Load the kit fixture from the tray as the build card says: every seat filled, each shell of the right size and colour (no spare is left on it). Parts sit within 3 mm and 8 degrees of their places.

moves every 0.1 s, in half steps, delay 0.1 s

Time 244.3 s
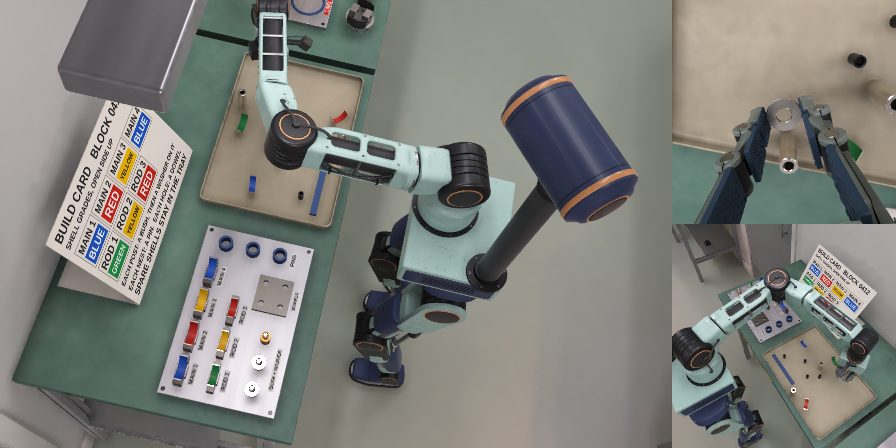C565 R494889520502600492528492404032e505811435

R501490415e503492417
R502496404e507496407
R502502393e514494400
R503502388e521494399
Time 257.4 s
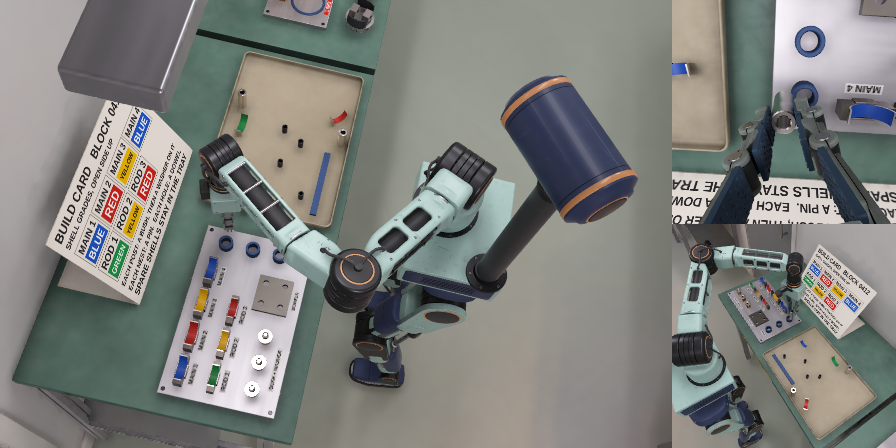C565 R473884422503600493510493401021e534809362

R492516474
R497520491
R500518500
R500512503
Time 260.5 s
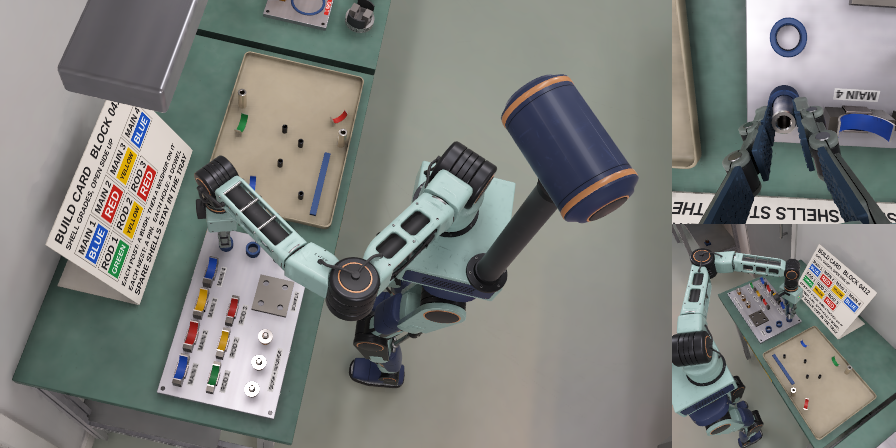C565 R472895418503600492510492401021e535815360

hold
R499502501500500500515
R499502501500500500513
hold
hold
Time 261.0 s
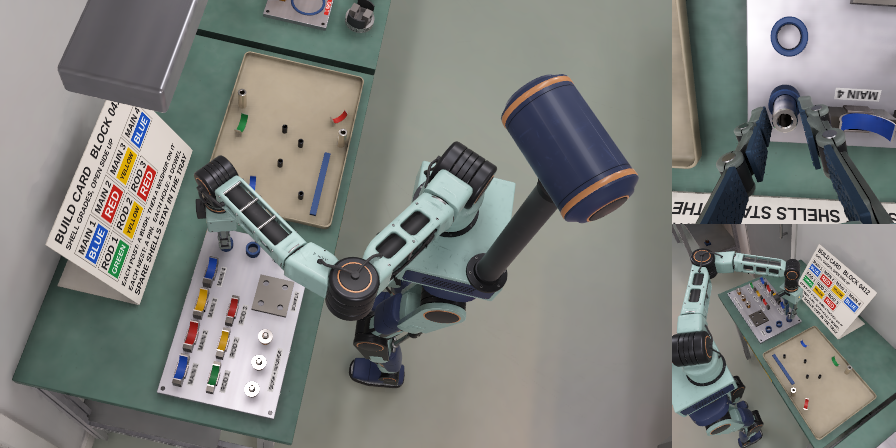C565 R471896418503600492510492401034e535815360

hold
hold
R501486499
R501472499
R501460499e501488501
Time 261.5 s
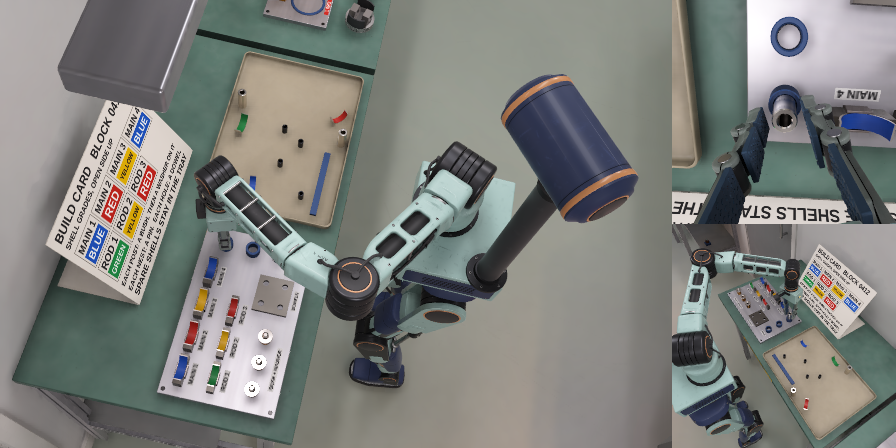C565 R472894418503600492510492401034e535814360

R500458500
R500468511
R502484525
R505494551
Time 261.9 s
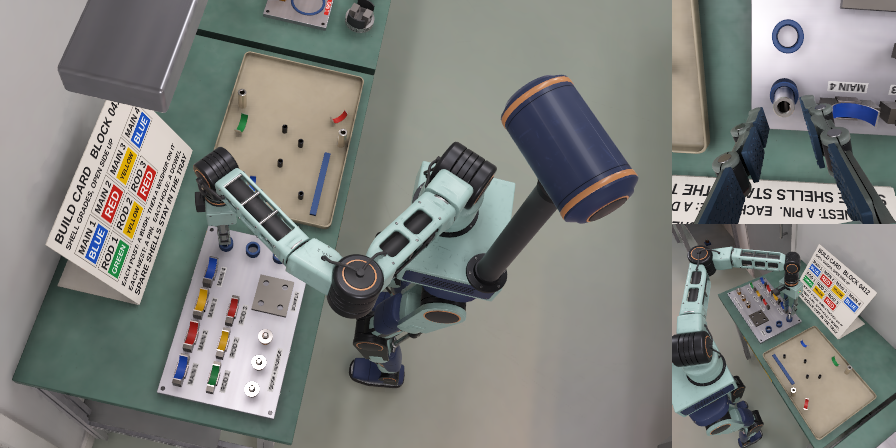C565 R472886419502600492511492401035e535811361

R506498572
R506500589e457498545
R503502598e451502553
R500500603e450502560
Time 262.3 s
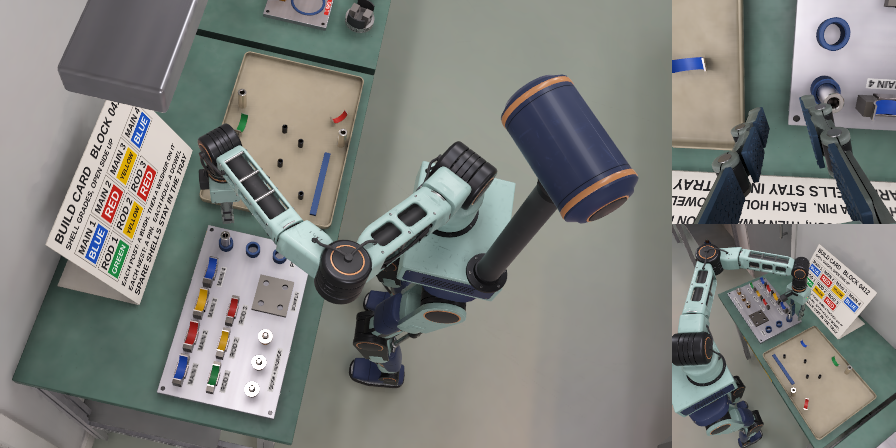C565 R473886433503600492510492401035e528810368

R500498603e451496567
R500496606e454498570
R501496608501500501500e456500573
R503498606e458502580
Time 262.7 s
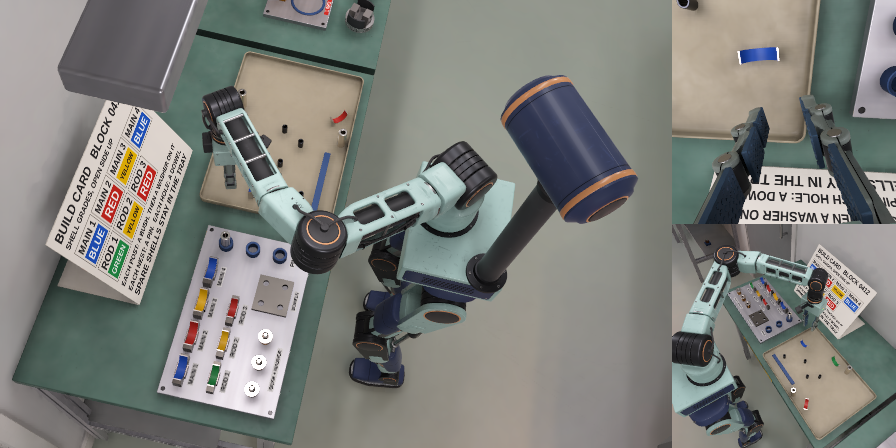C565 R473885456503600492510491401035e517809382

R503500603e463502580
R504502608501500501500e466504586
R505502606500500503500e472504586
R505502609e476504590
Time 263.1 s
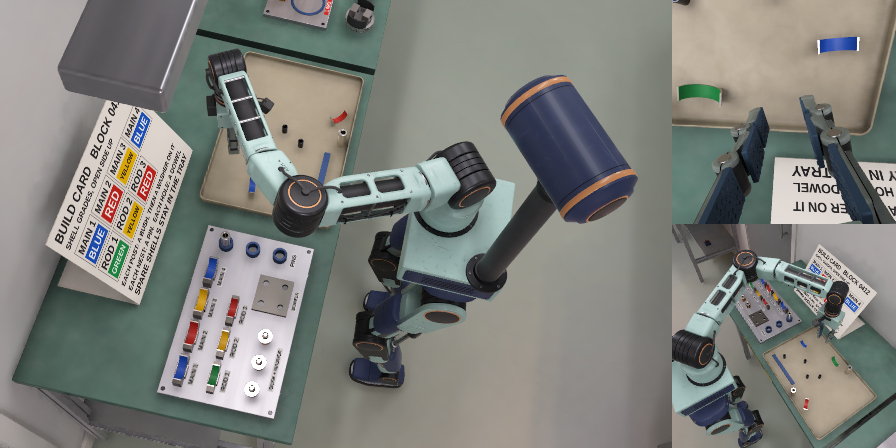C565 R474885479503600491511491401035e509810400

R505502606e482504590
R505504606e487506593
R504506602e493510590
R503504589e497510581
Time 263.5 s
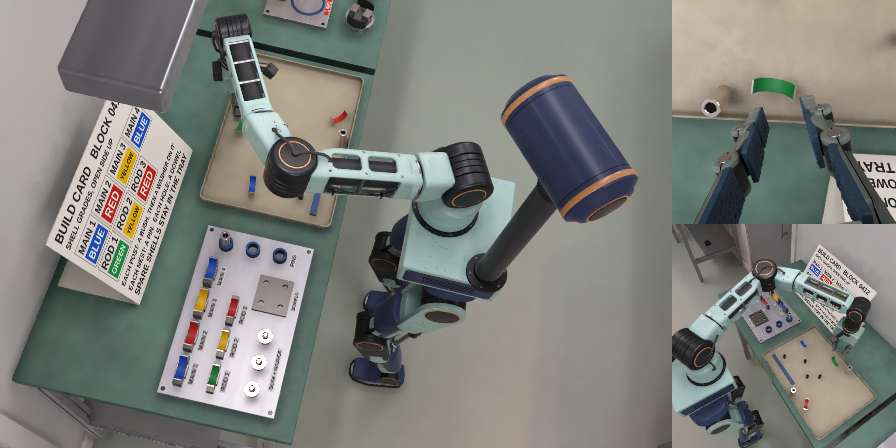C565 R475886502502600491511491401035e505811422

R503502572
R505506545
R504510524
R503514509
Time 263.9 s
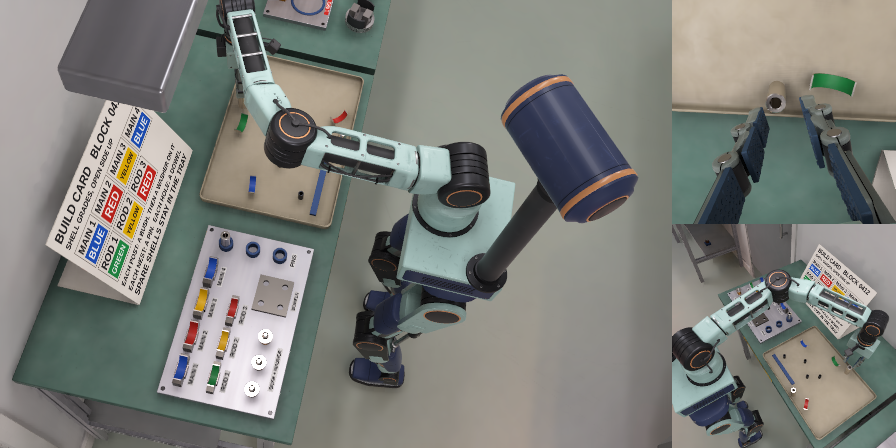C565 R476887518502600491510491401035e505812437

R501516501
R500512500
hold
hold
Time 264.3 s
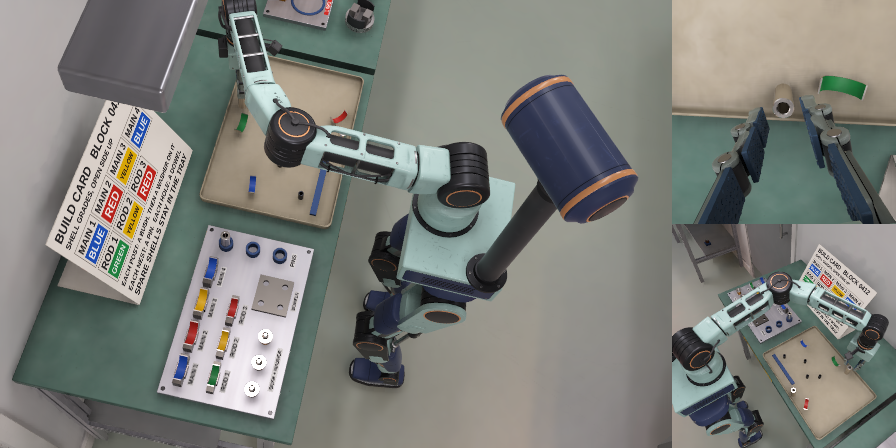C565 R476890519501600491511491401035e505814438

hold
R501512499
R503524500
R503528500
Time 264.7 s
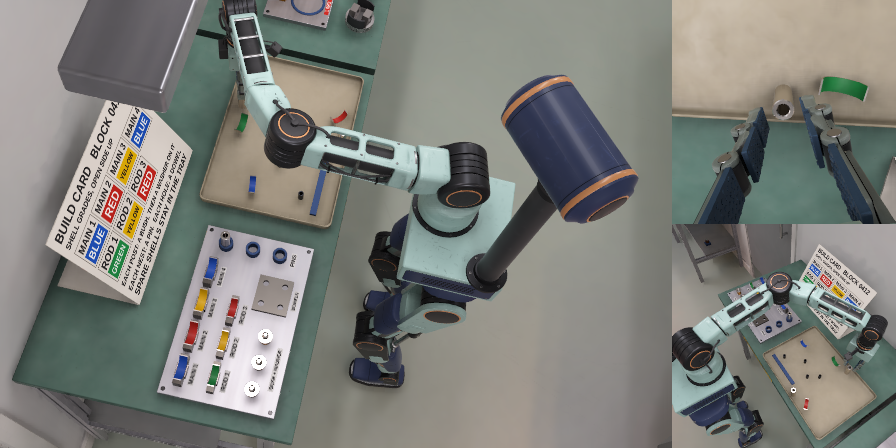C565 R477892519501600492511491401035e505814437

R504526501
R503522500
R501518501
R500514500
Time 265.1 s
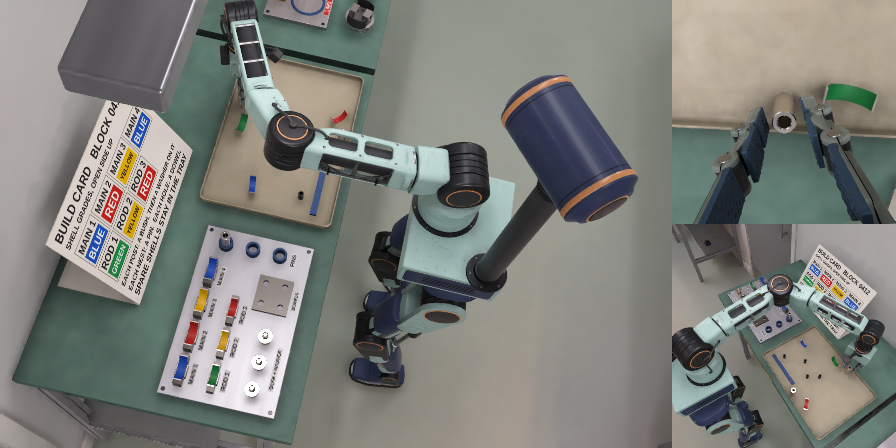C565 R477897519501600492511491401034e504817437

R499510501
hold
hold
hold
R500500500501500501466
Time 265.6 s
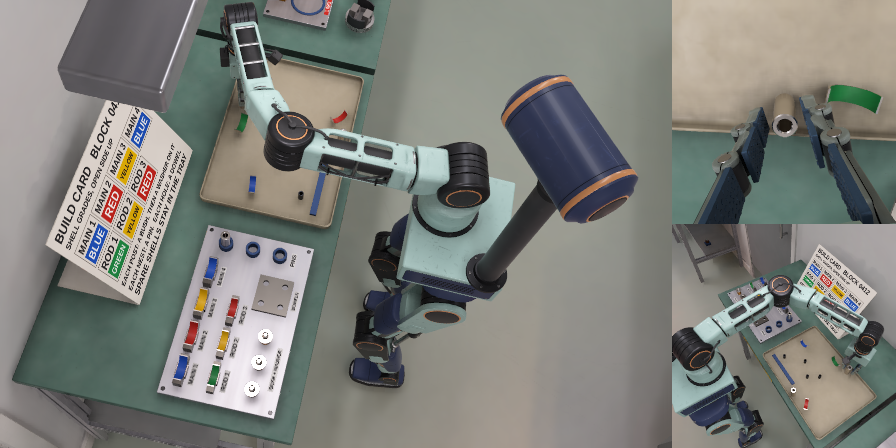C565 R477899519501600491511491401035e504818438

hold
R500500500500500500500
R500500500
hold
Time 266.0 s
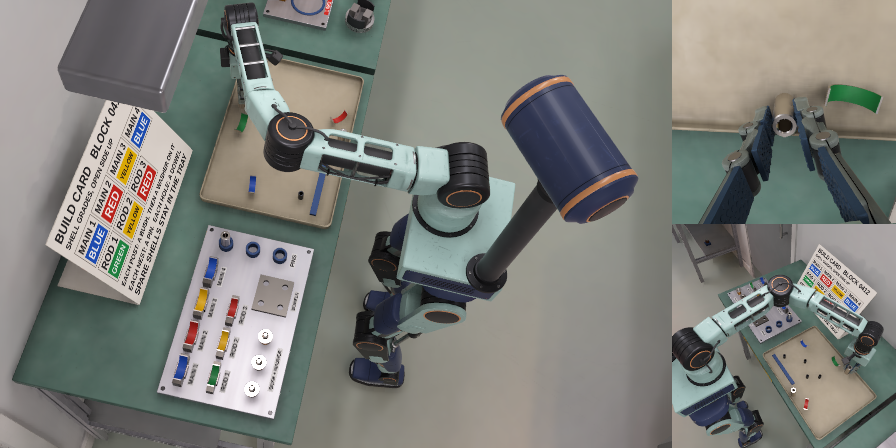C565 R477899519501600492511492401022e504818437

hold
R500494500
R500486500
R499472501
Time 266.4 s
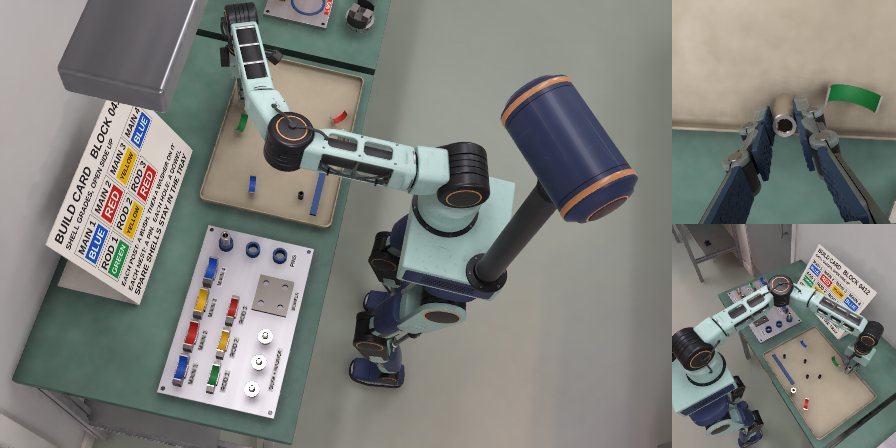C565 R477898519501600492511492401021e504818437

R499458501
R499456501e501486504
R499466501
R499480501
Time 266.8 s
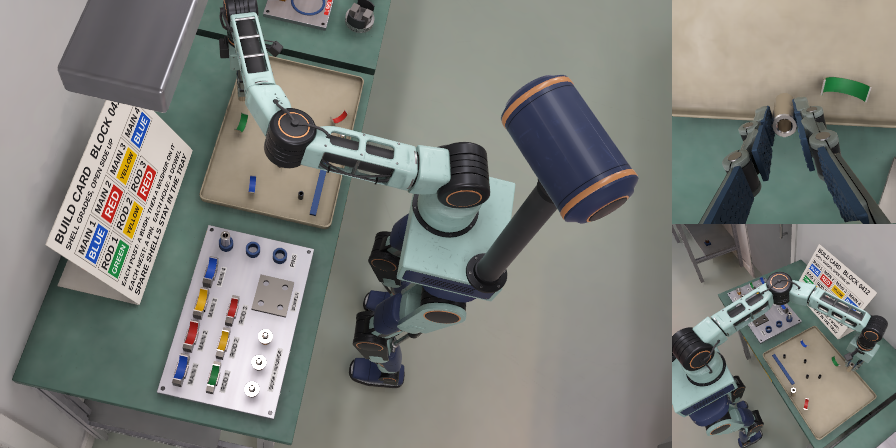C565 R477890520501600492511492401021e505814437

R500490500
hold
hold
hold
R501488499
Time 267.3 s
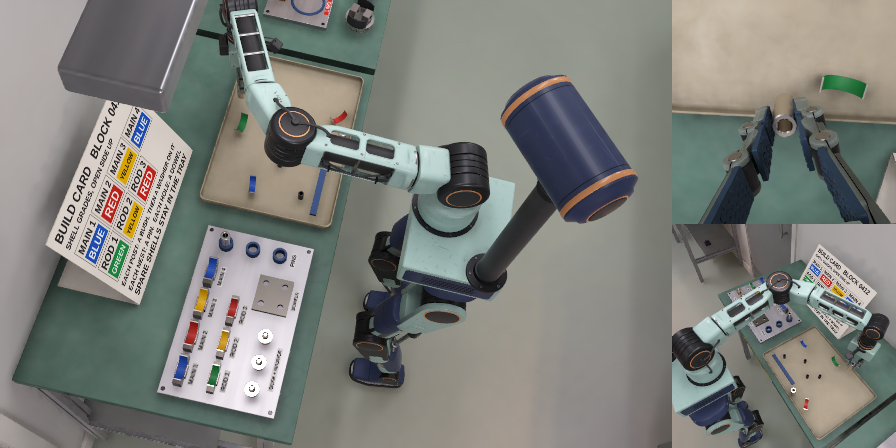C565 R477888519501600492511492401021e505813438

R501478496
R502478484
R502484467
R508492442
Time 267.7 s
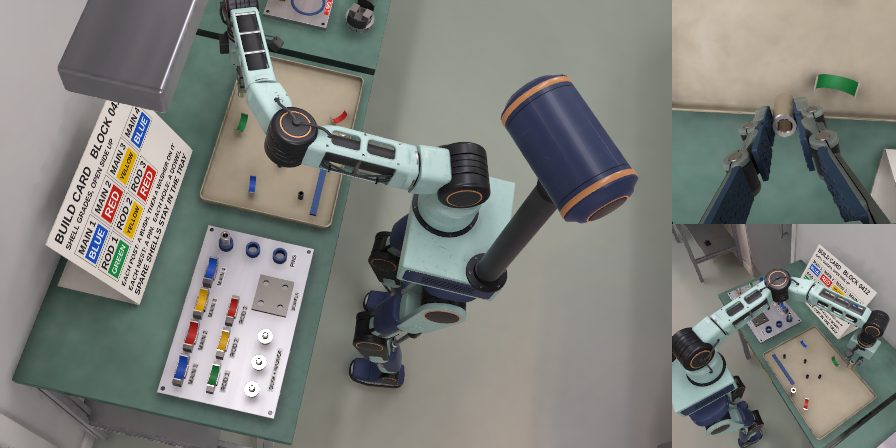C565 R477885517501600492511492401021e505811436

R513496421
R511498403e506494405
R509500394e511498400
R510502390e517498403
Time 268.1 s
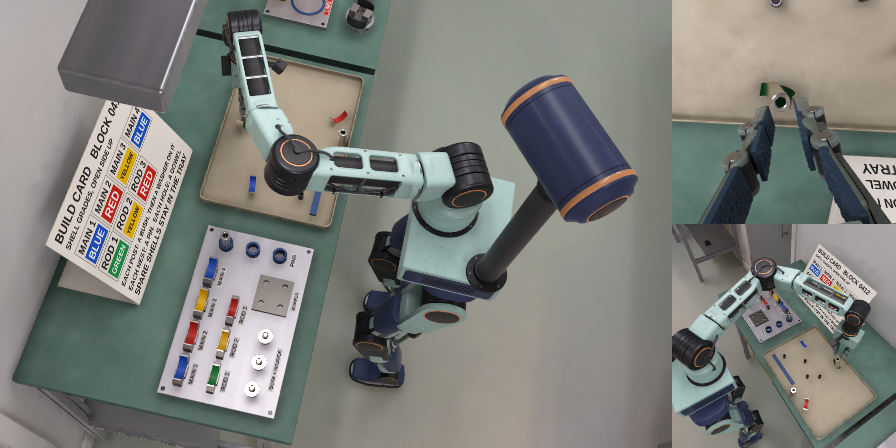C565 R479884499500600492511492401023e505809419

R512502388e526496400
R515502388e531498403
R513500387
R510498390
